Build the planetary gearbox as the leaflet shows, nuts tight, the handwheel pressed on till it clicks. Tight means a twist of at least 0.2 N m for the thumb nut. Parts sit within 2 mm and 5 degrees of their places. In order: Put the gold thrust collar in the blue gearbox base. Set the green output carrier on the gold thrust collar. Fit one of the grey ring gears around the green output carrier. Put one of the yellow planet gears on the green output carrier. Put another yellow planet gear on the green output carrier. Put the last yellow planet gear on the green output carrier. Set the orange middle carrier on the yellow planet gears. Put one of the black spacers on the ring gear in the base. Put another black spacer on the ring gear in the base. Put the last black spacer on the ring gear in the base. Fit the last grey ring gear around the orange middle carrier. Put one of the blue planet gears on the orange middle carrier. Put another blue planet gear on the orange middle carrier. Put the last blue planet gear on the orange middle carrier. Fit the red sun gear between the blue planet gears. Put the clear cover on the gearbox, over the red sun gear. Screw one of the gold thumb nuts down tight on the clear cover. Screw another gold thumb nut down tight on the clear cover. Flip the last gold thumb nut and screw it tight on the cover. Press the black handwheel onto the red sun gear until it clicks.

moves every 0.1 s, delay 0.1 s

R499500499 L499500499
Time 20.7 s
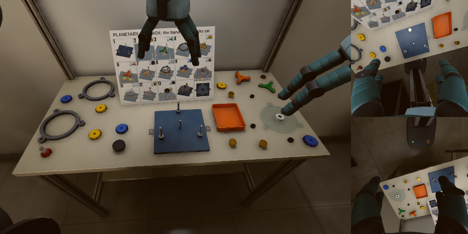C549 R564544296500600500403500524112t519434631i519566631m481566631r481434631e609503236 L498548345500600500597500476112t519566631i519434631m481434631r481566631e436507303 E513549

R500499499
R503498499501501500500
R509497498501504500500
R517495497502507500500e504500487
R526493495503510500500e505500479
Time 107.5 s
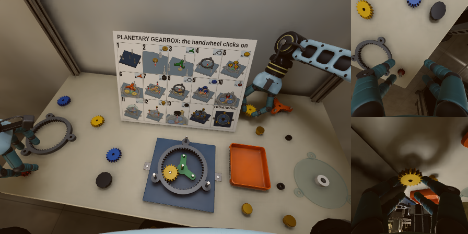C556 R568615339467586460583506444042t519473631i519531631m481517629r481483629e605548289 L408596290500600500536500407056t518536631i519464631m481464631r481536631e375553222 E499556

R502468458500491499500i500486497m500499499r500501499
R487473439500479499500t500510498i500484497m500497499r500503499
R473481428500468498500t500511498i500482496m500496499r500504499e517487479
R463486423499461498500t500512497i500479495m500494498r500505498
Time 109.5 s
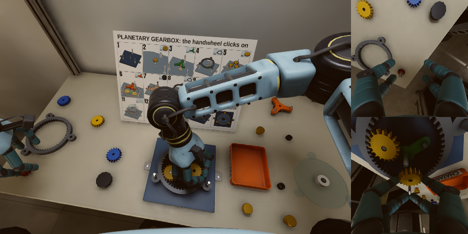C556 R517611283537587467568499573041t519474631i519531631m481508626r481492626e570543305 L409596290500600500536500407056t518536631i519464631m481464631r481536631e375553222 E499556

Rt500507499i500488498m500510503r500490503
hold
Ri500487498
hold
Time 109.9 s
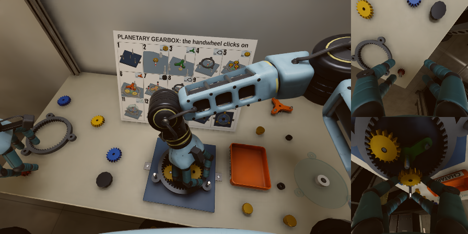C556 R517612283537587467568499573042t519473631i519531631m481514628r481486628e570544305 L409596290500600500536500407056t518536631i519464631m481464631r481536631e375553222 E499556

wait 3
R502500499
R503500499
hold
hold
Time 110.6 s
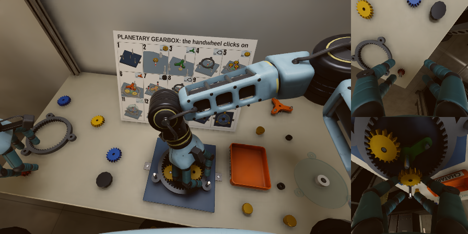C556 R517612282536587467568499573042t519473631i519531631m481517629r481483629e570544305 L409596290500600500536500407056t518536631i519464631m481464631r481536631e375553222 E499556

hold
hold
R500500498500497500500
R500500497500491500500
R500501496500488500500
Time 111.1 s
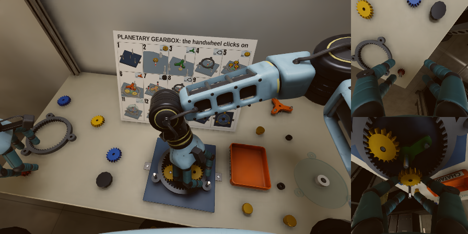C556 R517612282537587467568499574042t519473631i519531631m481517629r481483629e571544305 L409596290500600500536500407056t518536631i519464631m481464631r481536631e375553222 E499556

R500503497
R500505498
R501507499
R501507499
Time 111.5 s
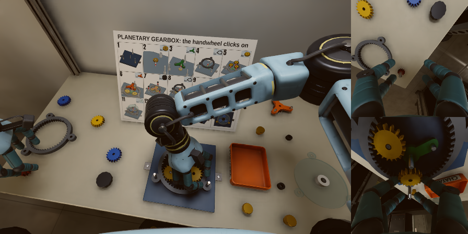C556 R517613282540587471560499580042t519473631i519531631m481517629r481483629e568544306 L409596290500600500536500407056t518536631i519464631m481464631r481536631e376553222 E499556

R501508499
R501507499
R501506499
hold
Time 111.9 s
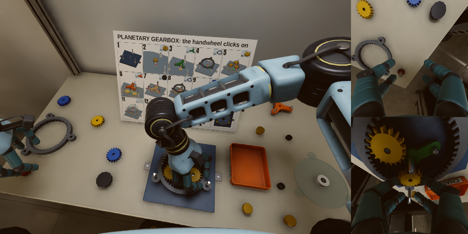C556 R517615282540587471560499580042t519473631i519531631m481517629r481483629e568546306 L409596290500600500536500407056t518536631i519464631m481464631r481536631e375553222 E499556

hold
R501500499
hold
hold
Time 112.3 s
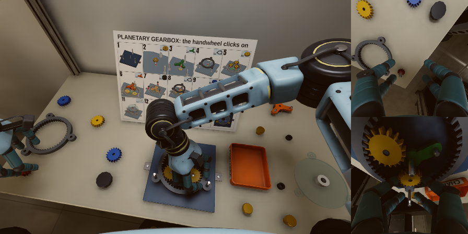C556 R517616282540587471560499580042t519473631i519531631m481517629r481483629e568546306 L409596290500600500536500407056t518536631i519464631m481464631r481536631e375553222 E499556

Rt500505499i500491498 L504500506500504502500
R500500500t500502500i500497500 L508501516499509504500
R498499501t500499500i500501500m500501500r500499500 L515502535498518508500
R497499503t500496500i500503500m500504500r500496500 L521504552497527513500
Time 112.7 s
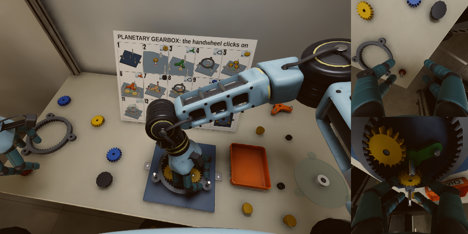C556 R517616282540587471560499580043t519472631i519532631m481517629r481483629e568546306 L409596292498600500533501406056t518536631i519464631m481464631r481536631e375551225 E499556

R495499504t500494500i500505500m500507501r500493501 L526506567498535517500
R495498504t500490499i500510499m500515501r500485501 L530508576500540519500e521468599
R497492502t500494500i500507500m500515502r500485502 L532510578503542519500e531474591
R502483501i500501499 L532511576505540518500
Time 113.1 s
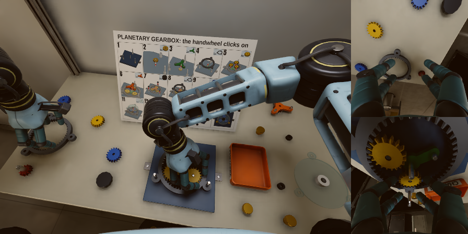C556 R515616283540587471560499580054t519466631i519536631m481523630r481477630e566546306 L416598311482598500499499400056t518536631i519464631m481464631r481536631e376541253 E499556

R515470501502500502500t500501500i500497500m500507501r500493501 L528513566505533515500
R530461502504500504500i500496500 L524515554505525511500
R549459504506500508500 L516517534504515506500
R565463506507500510500 L509516517
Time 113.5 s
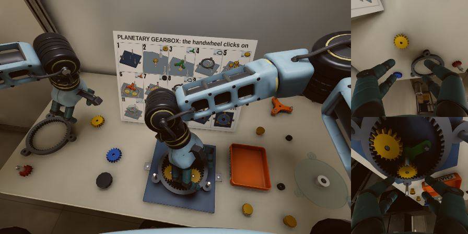C556 R518608284538588473560499580058t519464631i519538631m481535631r481465631e571542305 L424603334467594512462499408056t518536631i519464631m481464631r481536631e388537275 E499556

R576469508509500512500m500501500e597483452 L503511505
R580475508509500512500e602490434
R581480512509500512500
R582484516509500512500
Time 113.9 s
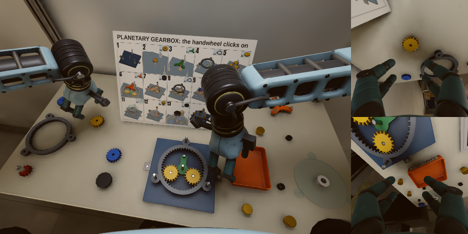C556 R539598287526595481560500580056t519464631i519536631m481536631r481465631e601535292 L426607338466593516456500410056t518536631i519464631m481464631r481536631e390538279 E499556

R584488518509500512500
R586491516510500512500
R585494507510500512500
R581497498509499510500
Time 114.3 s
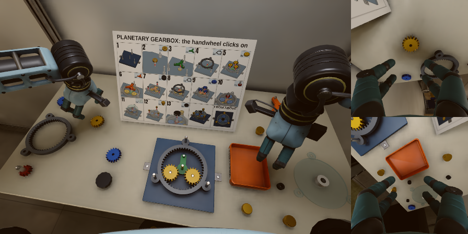C556 R565593293510599491560501580056t519464631i519536631m481536631r481465631e625541259 L426607338467593517456500410056t518536631i519464631m481464631r481536631e389538279 E499556

R570501496507499507500e502526416
R558506498
R537510501502500501500 L500500500
R520513501
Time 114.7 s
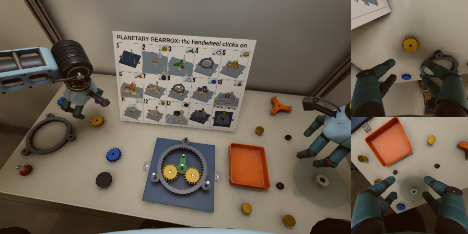C555 R590594294499600500559501581056t519464631i519536631m481536631r481465631e627551227 L426607339466593517456500410056t518536631i519464631m481464631r481536631e389538280 E499556

R507511500
hold
hold
hold
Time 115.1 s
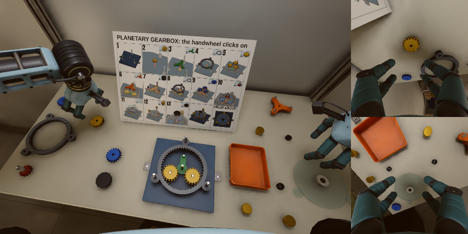C556 R593597294499600500559500581056t519464631i519536631m481536631r481465631e627551225 L426608339466593517456500410056t518536631i519464631m481464631r481536631e390538279 E499556

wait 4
R499499499
hold
hold
L498505499
